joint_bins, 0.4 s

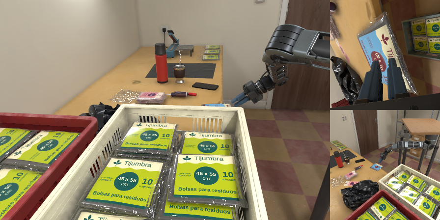R joints 74 99 128 88 126 79 -36, 262 -682 48, 54 -57 -63, -39 49 -78, 14. Torso joints 229. Camera 1080 15 571, -45 -76 -47, -84 53 -7

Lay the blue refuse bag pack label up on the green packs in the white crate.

153 100 129 92 141 173 99 169 129
